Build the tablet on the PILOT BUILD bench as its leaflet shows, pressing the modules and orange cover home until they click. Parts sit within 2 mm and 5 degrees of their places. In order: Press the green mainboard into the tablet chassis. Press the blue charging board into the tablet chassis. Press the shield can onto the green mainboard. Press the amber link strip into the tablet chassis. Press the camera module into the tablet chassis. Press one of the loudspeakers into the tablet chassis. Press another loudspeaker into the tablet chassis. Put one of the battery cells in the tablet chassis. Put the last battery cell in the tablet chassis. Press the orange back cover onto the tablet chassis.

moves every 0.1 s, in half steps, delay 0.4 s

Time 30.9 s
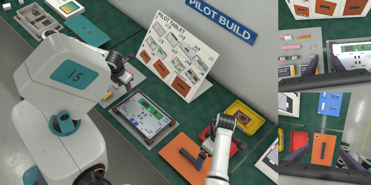C553 R574792383499600501427500431128e549730312 L486816493519596521575500434052e400750502

L464500615518492487500
L467506610518494487500
L470518593515496490500
L475528571509496492500
L486532539
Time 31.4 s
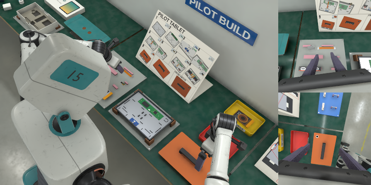C553 R574792383499600501427500431128e549730312 L475816525529588538579501439052e380749498

L496532514e504500502
L501522501
L500508500
hold
hold
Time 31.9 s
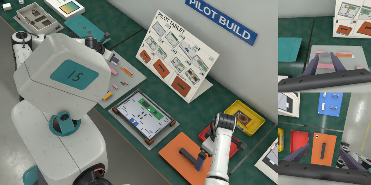C553 R574792383499600501427500431128e549730312 L470823541533583545580500441052e375749497

L500502500
hold
hold
hold
L501500501493500507500
L503500503487500512500
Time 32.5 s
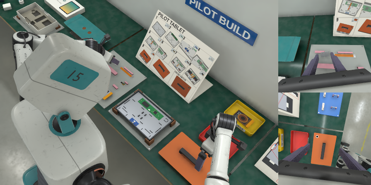C553 R574792383499600501427500431128e549730312 L470824541533583545580500441052e375749497

L505498503482500513500
L503500503482502513500
L504506504488502508500
L505516506497500503500
L507522507
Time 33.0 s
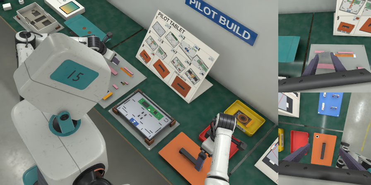C553 R574792383499600501427500431128e549730312 L470824541527589537580501441052e379749498

L507522507
L505516506
L503510503
L501506501
hold
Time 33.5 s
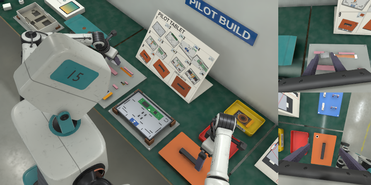C553 R574792383499600501427500431128e549730312 L472828543524591533580501440052e384751499

hold
L500500500500500500481
hold
hold
hold
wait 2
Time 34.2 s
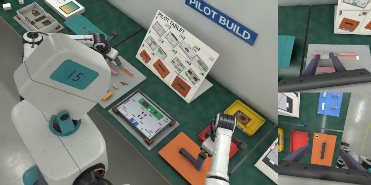C553 R574792383499600501427500431128e549730312 L472830544524591533580501440052e385752499

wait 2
L500492500500500500490
L500480500
L500468500
L500464500
L499466501
L499474501
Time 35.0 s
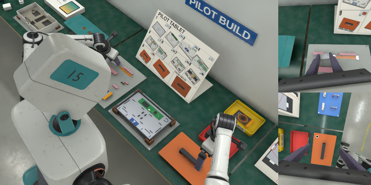C553 R574792383499600501427500431128e549730312 L472829544524591533580501440039e385751499

L500486500
hold
L500500500
L500500500
L501496499
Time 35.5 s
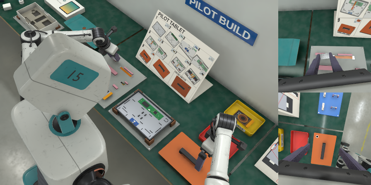C553 R574792383499600501427500431128e549730312 L472820544524591533580501440039e383749499

L506484489
L513472472499500501500
L530472444496502504500
L547482415491504505500e543492510
L557492401488506508500
L557500398485506510500
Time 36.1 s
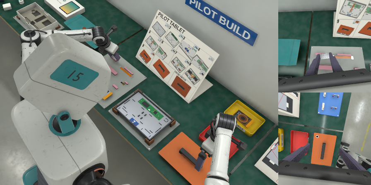C553 R574792383499600501427500431128e549730312 L473818542524591533580501440039e384749499

L557504398484508512500
L557504398484508512500
L557500398484508512500e585500496
L556498397485508510500e584496492
L554498398485506510500
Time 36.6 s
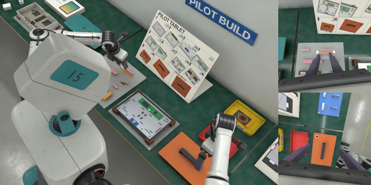C553 R574792383499600501427500431128e549730312 L487815518518596523577500437039e400749502

L555500400487506512500
L555500400487508512500
L552504402485508510500
L542516417488506508500
L531530438494504505500e550508475
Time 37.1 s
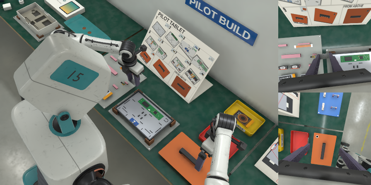C553 R574792383499600501427500431128e549730312 L502815490509599508573499431039e424749499

L518534466e526510485
L509530489499500499500
L501522499
hold
L501502501
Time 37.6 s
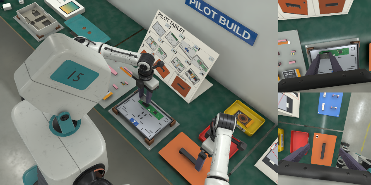C553 R574792383499600501427500431128e549730312 L513819468500600499569499427039e440752491

hold
hold
hold
hold
hold
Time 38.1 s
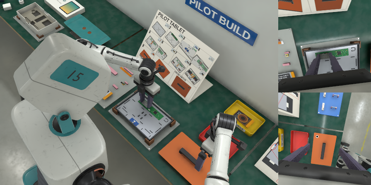C553 R574792383499600501427500431128e549730312 L514823468501600498569498428039e440754491

hold
L500502503499500501500
L500506503
L499506501499500501500
L500504500
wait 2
L501502501
hold
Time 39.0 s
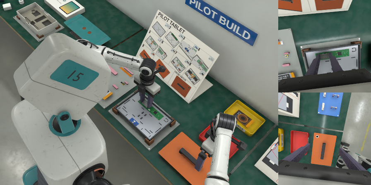C553 R574792383499600501427500431128e549730312 L514824468500600497569498428039e440754491

L500502500
hold
hold
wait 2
L500500500500500500514
L500500500500500500505
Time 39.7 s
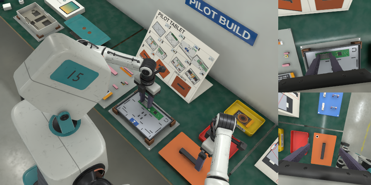C553 R574792383499600501427500431128e549730312 L514824468500600498569498428039e440754491

hold
hold
hold
hold
hold
hold
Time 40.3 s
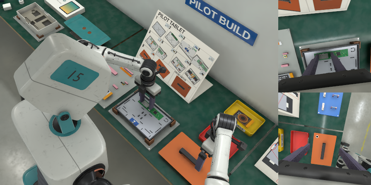C553 R575792383499600501427500431128e549730312 L514824467500600498569498427046e441754491

L500498503
L498492504
L497488503501500501460
L496490501504498502460
L496494498507498502460
